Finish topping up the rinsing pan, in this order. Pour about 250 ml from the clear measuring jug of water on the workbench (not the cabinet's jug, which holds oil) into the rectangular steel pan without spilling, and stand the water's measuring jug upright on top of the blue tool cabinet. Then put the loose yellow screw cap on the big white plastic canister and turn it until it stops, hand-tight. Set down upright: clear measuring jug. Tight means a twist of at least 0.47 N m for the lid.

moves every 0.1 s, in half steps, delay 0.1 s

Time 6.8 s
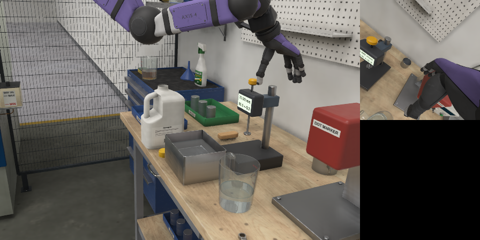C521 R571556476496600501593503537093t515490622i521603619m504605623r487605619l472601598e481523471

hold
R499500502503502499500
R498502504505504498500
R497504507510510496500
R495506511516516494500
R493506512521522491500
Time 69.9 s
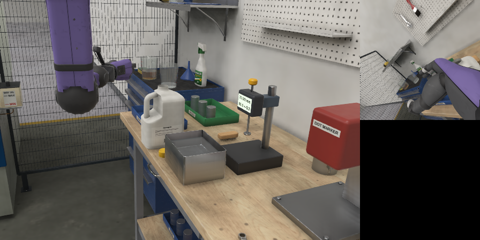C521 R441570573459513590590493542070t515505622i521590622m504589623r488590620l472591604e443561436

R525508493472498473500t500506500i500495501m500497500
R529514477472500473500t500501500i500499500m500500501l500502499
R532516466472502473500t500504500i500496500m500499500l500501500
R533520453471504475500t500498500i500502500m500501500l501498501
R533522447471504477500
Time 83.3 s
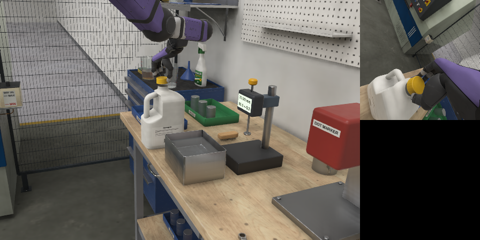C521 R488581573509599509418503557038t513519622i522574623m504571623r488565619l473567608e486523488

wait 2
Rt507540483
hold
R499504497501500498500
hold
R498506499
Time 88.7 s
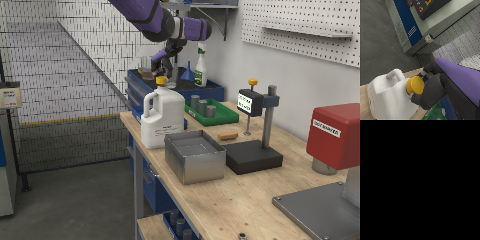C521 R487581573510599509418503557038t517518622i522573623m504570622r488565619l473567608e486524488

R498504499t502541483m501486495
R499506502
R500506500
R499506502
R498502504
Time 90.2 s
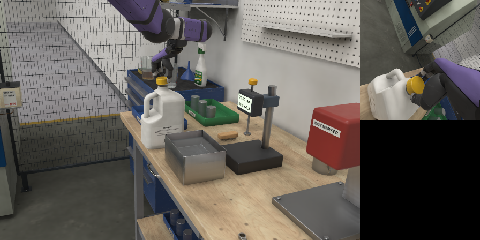C521 R488581573511599509418503557038t515519622i522573623m504570623r488565619l473567608e486525487

R500506500
R501504503
R502502501
R501502498
R502504496t506541484
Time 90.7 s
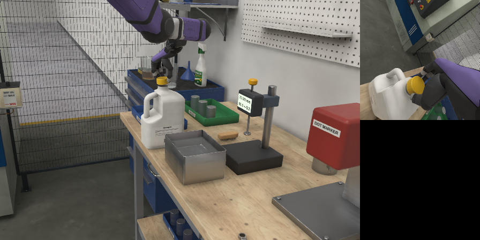C521 R488581573512599508418505558038t514519622i522573623m504571623r488565619l473567608e485525488

R502506496
hold
R501508498
hold
R503504499
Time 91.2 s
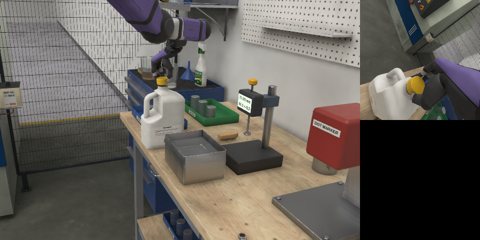C521 R488581573512599508418505558038t514519622i522573623m504571623r488565619l473567608e485525488

R503504497
R502504496
R499504497
R499504497t507541483m501485495
R499506497
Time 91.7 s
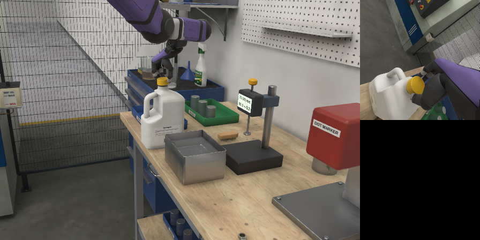C521 R488582572512599508418505558038t514519622i522573623m504571623r488565619l473567608e485525487

R500508500500500500500
hold
R499506497502500501500
hold
R500506500
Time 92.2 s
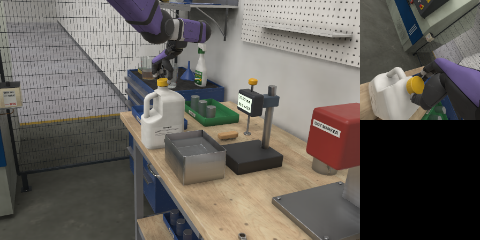C521 R488583573512599510418504558038t515519622i522573623m505571623r488565619l473567608e485526487

R500506500
R498506499
R498504499502500501500
R500506500
R500506500
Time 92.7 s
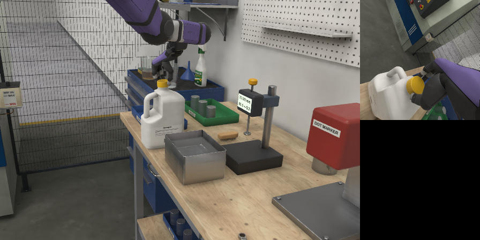C521 R488584573512599510418504558038t515519622i522573623m505571623r488565619l473567608e485526486

R500506500
hold
R500506500502498501500t507541483i497471491m500486495
R500508500501498503500
R501508498500500504500
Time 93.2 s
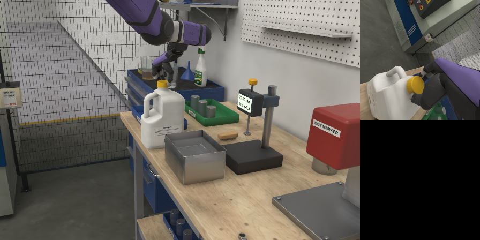C521 R488585573511599512418502557038t517518622i520573623m505570623r488565619l473567608e486525487

R501508498500500504500i501472492
R498506499499498502500
R498506499496498498500t502541484
R496506498495498496500
R496506498495498496500
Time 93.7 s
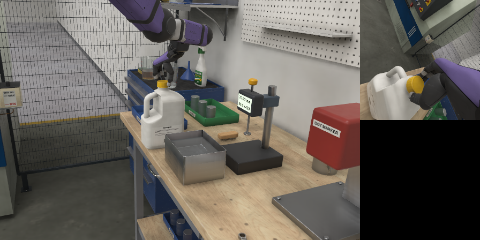C521 R489585573510599510417503556038t519519622i520574623m504570623r488565619l473567608e486524488

R501500498501500503500
R501500498
Rt500541483
hold
hold
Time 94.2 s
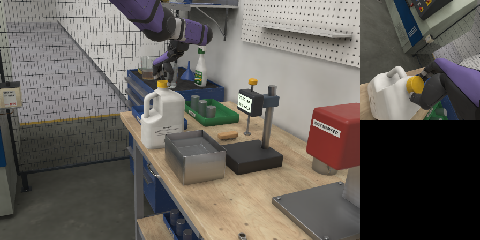C521 R489585573510599510417502556038t518519622i520574623m504570623r488565619l473567608e487523488

R500502500500508500500
R500502500500518500500
R500502500500528500500
R502502501500534500500
R500502500501538498500
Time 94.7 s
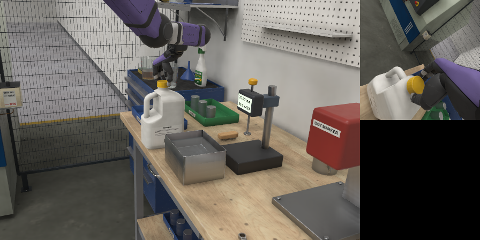C521 R488585573511599508427502568038t515519622i520574623m505571623r488565619l473567608e482531483

R500502500501540498500
R501502503500540500500
R501502503500540500500
R502502501500540500500
R502504501500540500500
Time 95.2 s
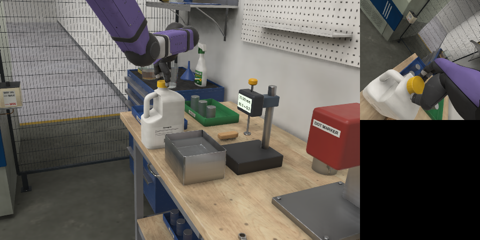C521 R488585572513599504455503589038t515519622i520574623m505571623r488565619l473567608e473542474

R501504503501540498500
R501502503501540498500
R501502503501540498500
R501502503501538498500
R502502501500538500500
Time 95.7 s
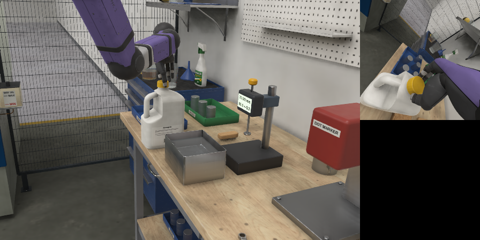C521 R488585572513599499492502600038t514518622i520573623m505571623r488565619l473567608e463549468

R502502501500538500500
R502502501501538498500
R502502501501538498500
R502504501501530498500
R501502503499520497500
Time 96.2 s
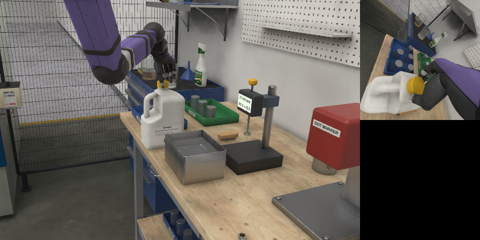C521 R488585571511599495522502598038t513518622i520573623m505571623r488565619l473567608e454550469

R501502503499516497500t507541484m500485495
R501502503499514497500
R502502501500514500500
R501502503500514500500
R501502503500522500500
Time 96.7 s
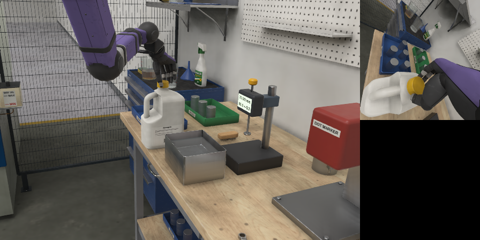C521 R487585571511599494535502594038t514518622i520573623m504570623r488565619l473567608e451549472

R501502503498532499500
R502502501498538499500
R502502501499540497500
R502502501501540498500
R500502500500540500500
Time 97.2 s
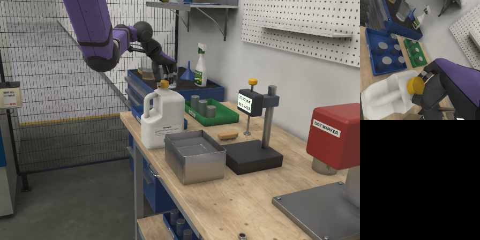C521 R487585571509599491561502579038t514518622i520573623m504570623r488565619l473567608e446542482

R500502500498540499500
R502502501498538499500
R502502501498532499500t507542483
R500502500500526500500
R500502500500516500500
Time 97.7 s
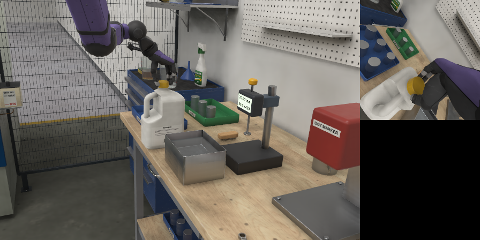C521 R487585571505599488583502556038t514518622i520573623m504570623r488565619l473567608e443534492

hold
hold
R500500500
hold
hold
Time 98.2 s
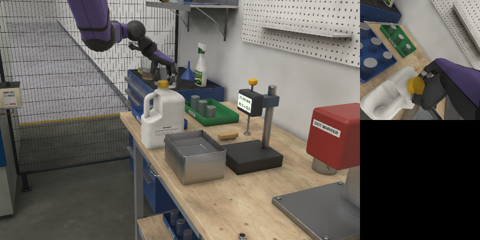C521 R487585571505599488585502552038t514518622i520573623m504570623r488565619l473567608e443533493

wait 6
Rt504525493i500484497m501492497
Rt500502500i500499500m500499500
Rt500499500i500501500m500501500r500502500l500502500
Rt500498500i500503500m500503500r500503500l500503500
Rt500497499i500503500m500504500r500505500l500505500
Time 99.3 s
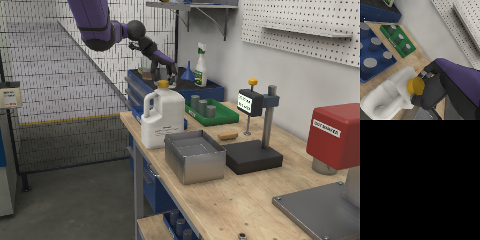C521 R487585571504599488585502552043t514515622i520575623m504572623r488567619l473569608e443533493

Rt500494499i500507500m500507500r500510500l500510499
Rt501489500i500514500m500515500r500519500l499518496
Rt501490500i500514499m500515500r500519500l500515497
Rt501495501i501507500r500514500
Rt500499500l500506498
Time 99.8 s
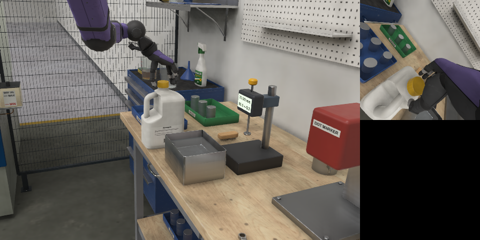C521 R487585571504599488585502552071t515504622i521590623m504590623r488589620l472588605e443533493

hold
Rt500501500
R500500500500496500500
R498500499500486500500
R497502501502472501500
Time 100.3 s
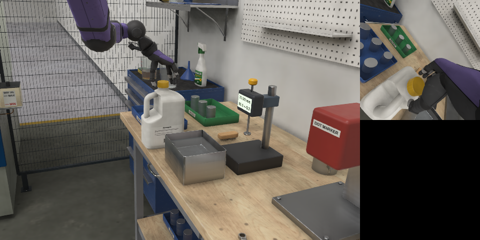C521 R486585571505599488583502556070t515505622i521589623m504590623r488591620l472591604e443534492

R499504502504458502500
R502502501503450503500
R500500500503446503500
R500498500505448504500
R499500497503454503500
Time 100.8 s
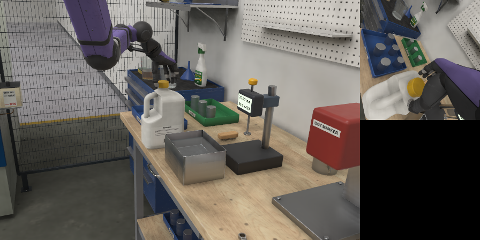C521 R487585572507600493552502586070t515505622i521589623m504590623r488591620l472591604e449546477

R498500499503458503500
R497500501502460505500
R499500497502464505500
R498498499502466505500
R498500499502466505500
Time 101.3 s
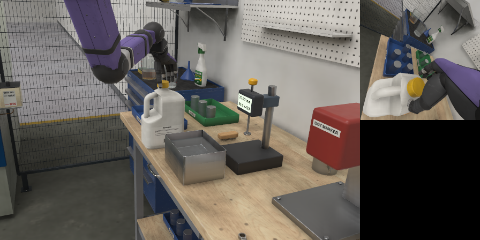C521 R487585572506600496519503598070t515505622i521589623m504590623r488591620l472591604e457550468

R498500499500466504500
R498502499500464504500
R498502499500460506500
R500502500499452508500
R498500499499448508500
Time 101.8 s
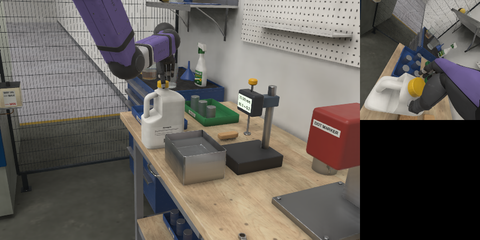C521 R487585572505600498483503598070t515505622i521589623m504590623r488591620l472591604e469545472

R499500497497446507500
R499500497497444507500
R500498500497444507500
R499498497498452506500
R498498499498464504500
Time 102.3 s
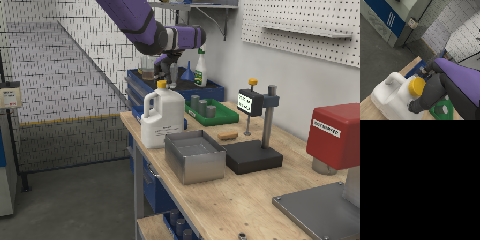C521 R488585572501600497439503579070t515505622i521589623m504590623r488591620l472591604e483529485

R498498499497476503500
hold
hold
R499502497
hold
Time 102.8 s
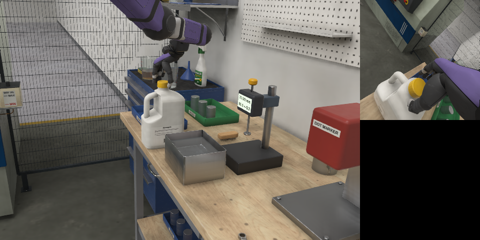C521 R487585572500600496431503572070t515505622i521589623m504590623r488591620l472591604e486523489

Rt500505500i500495500m500495500r500496500l500496501
R501502503
Ri500495500m500495500r500496500l500497501
Rt500503500i500494500m500495500r500496500l500501500
Ri500494500m500495500r500496500
Rt500502500i500494500m500495500r500496500l500499500
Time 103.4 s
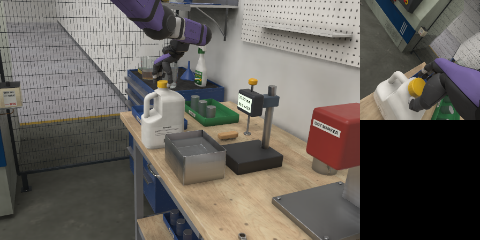C521 R487586573500600496431503572057t515510622i521582623m504583623r488585620l472588604e487522489

Rt500502500i500494500m500495500r500496500l500496501
Rt500503500i500495500m500495500r500496500l500497501
Rt500503500i500495500m500495500r500495500l500501500
Rt500504500i500495500m500495500r500495500l500500501
Rt500499500i500496500m500495500r500495500l500497501
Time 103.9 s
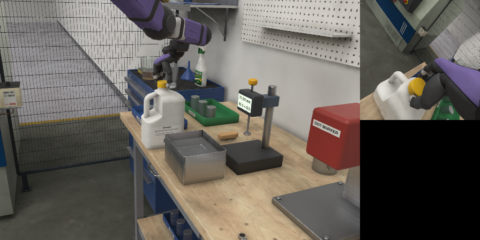C521 R488586573500600496431503572046t515514622i521573623m504575623r488579620l472587605e487522489

Ri500501500m500495500r500494500l500496501
Rm500495500r500494500l500496501
Rt500507499i500496499m500498499r500492500l500492502
Rt501525495i499486498m500494498l500485502
Rt503539487i499478495m500489496
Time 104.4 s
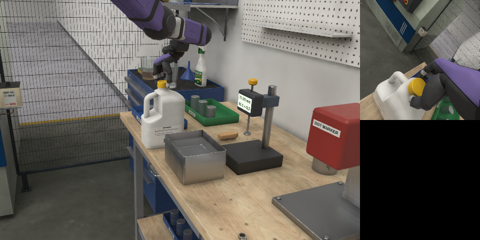C521 R487586573500600496431503572041t515515622i521572623m504572623r488568620l472576608e486522489

Rt504543483i499476493m501486495
Rt504540484i499475493m501485495r500499500
Rr500498500l500498500
R499500502500502500500t505541483i499474493m501484495
R498500504500510500500
R498500504500520500500
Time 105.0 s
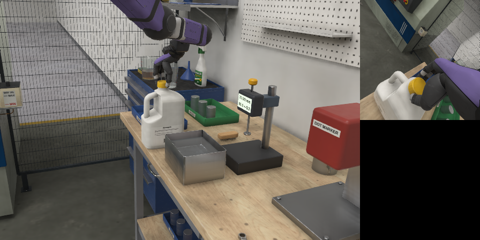C521 R488586572500600496432503573039t515517622i523571623m504572623r488565620l472567608e486524488

R498502504500530500500
R501502503500536500500
R501502503500538500500
R501502503502538501500
R500502504503538499500
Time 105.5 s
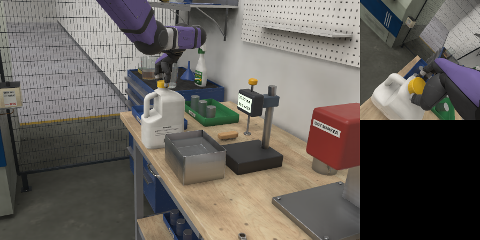C521 R488586572499600496458503591039t516517622i523571623m505572623r488565620l472567608e479536480

R501502503501538498500
R501502503500540500500
R501502503500540500500
R501500503500538500500
R503500503501538498500
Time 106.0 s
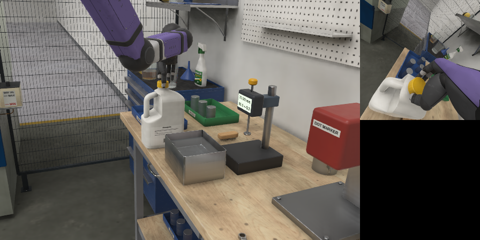C521 R487586572498600497489503599039t516517622i523571623m505571623r488565620l472567608e470545473

R503502503501538498500
R502502501501538498500
R504500502500540500500
R504500502500540500500
R504500502501538498500
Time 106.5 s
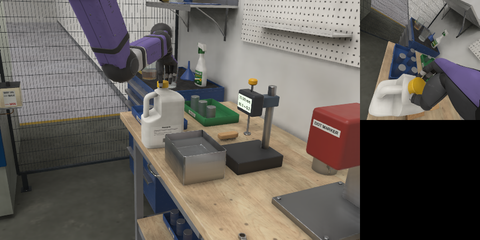C521 R487586572496600498523503597039t516517622i524571623m505571623r488565620l472567608e459550468

R502502501501538498500
R504502502501538498500
R506502502501540498500
R504500502499540497500
R504500502499538497500
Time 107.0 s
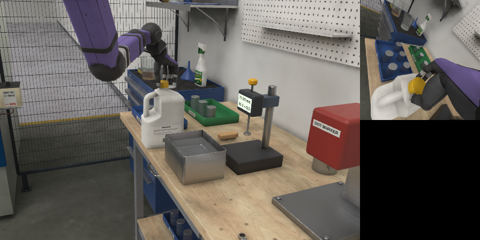C521 R487586572495600500555502583039t516517622i524571623m504571623r488565620l472567608e451548474

R504502500499538497500t505542483i496474492
R504500500498538499500
R504500500498540499500
R507500499500540500500
R507500499500538500500t501542482m501486495
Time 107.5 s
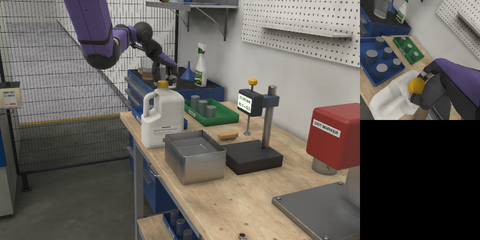C521 R486586572496600501580503560039t519517622i520571623m504570623r488565620l472567608e446541484

R505500498499534497500
R504500500499528497500
R505500498498520499500t499542482
hold
hold
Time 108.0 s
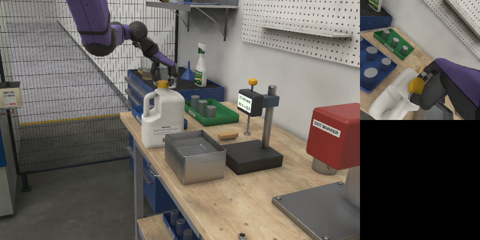C521 R487586572496600502592503538039t519517622i520571623m503570623r488565620l472567608e444535491

hold
R500500500t499542483
hold
R503500499
Rt498542483
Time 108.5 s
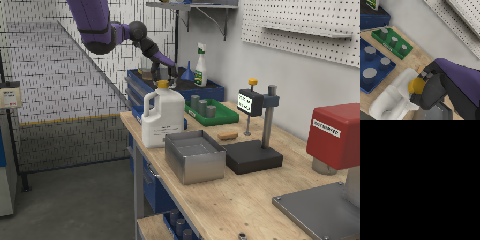C521 R487586573496600502592503538039t518517622i520571623m503570623r488565620l472567608e444535491

Rt497529491i501482496m501491497
Rt499507499i500496500m500498500
Rt501499500i499501500m500501500r500501500l500501500
Rt501498500i499502500m500502500r500503500l500503500
Rt500497500i499503500m500503500r500504500l500505500
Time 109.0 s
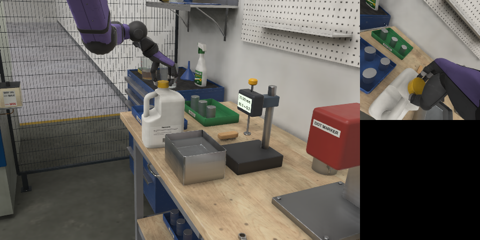C521 R487586573496600502592503538043t518515622i520573623m503572623r488565620l472567608e444535491

Rt499497499i500505500m500506500r500507500l501507499
Rt497491499i500513500m500513500r500515500l500519496
Rt497489499i501515499m501516499r500521500l500516497
Rt498493500i501511499l500511497
Rt499498500l500507498
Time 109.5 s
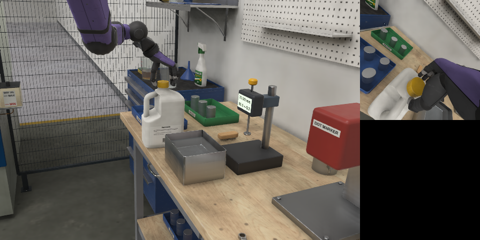C521 R487586572496600502592503538068t516504621i520588623m503587623r488585620l473586605e444535491

Rt499501501
hold
R500500500500498500500t499501500
R500500500500488500500
R500500500500476500500
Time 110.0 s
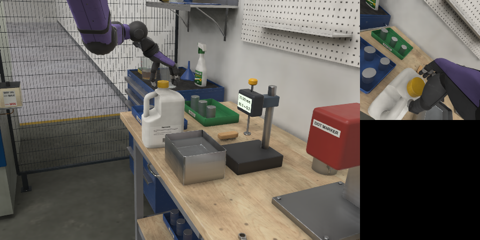C521 R487586572496600502592503540071t515505622i521590622m504591623r488590620l473591603e445536490

R498502499500462500500
R497500501500452500500
R498500499500448500500
R497500501502448501500
R497500501502448501500
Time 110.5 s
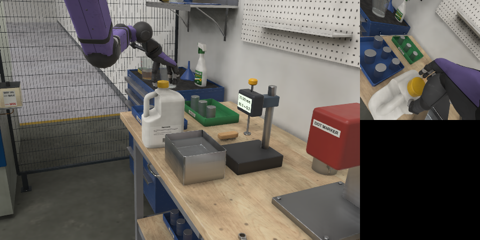C521 R487586573496600499566503575070t515505622i521590622m504591623r488590620l473591603e449545478

R497500501502450501500
R498500499502456501500
R497500497502460501500
R496500498502462501500
R496500498502462501500
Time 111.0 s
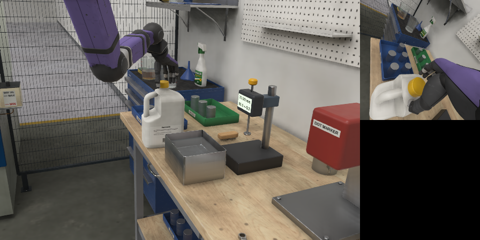C521 R487586573498600498535502594070t515505622i521590622m504591623r488590620l473591603e457550468

R496500498499462502500
R498500499499458502500
R498500499501452503500
R500502496501448503500
R498502495498446504500
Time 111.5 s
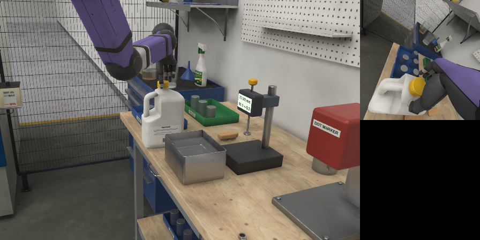C521 R487586572499600498496502600070t515505622i521590622m504591623r488590620l473591603e469546472

R498500495498446504500
R499498497499446502500
R500500496499446502500
R502500496499446502500
R502498496499452502500
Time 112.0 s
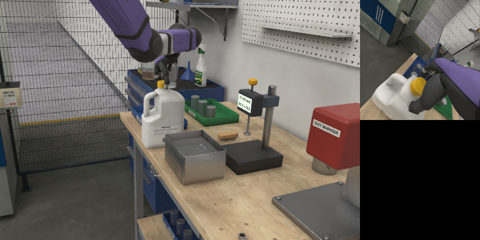C521 R487586572500600497449503586070t515505622i521590622m504591623r488590620l473591603e482532483

R499498497499464502500
R499500497499478502500
hold
hold
hold
